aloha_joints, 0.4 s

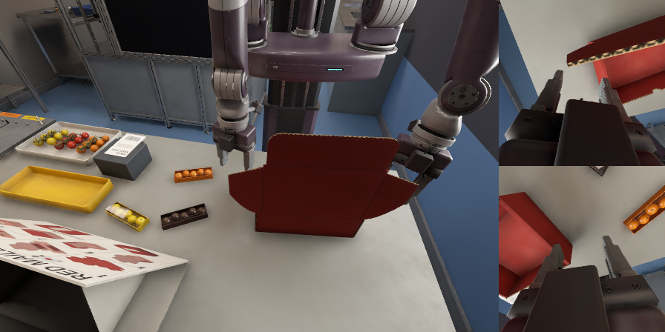R joints 0 39 24 113 7 5 17, 371 -187 121, 0 1 -100, -40 -91 -1, 66. L joints 6 23 54 82 45 19 -76, 447 180 138, 15 -21 -97, -47 -88 12, 60. Torso joints 872. Base. Camera 815 -118 527, -73 -5 -68, -8 100 0
[0.107, 0.399, 0.940, 1.433, 0.778, 0.325, -1.322, 0.64, 0.002, 0.675, 0.417, 1.975, 0.126, 0.079, 0.289, 0.70, 0.872, 0.000, 0.000, 0.000]

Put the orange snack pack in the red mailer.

[0.309, 0.464, 1.024, 1.105, 0.841, 0.651, -1.908, 0.64, 0.218, 0.484, 0.802, 1.830, 0.336, 0.035, 0.348, 0.70, 0.872, 0.000, 0.000, 0.000]
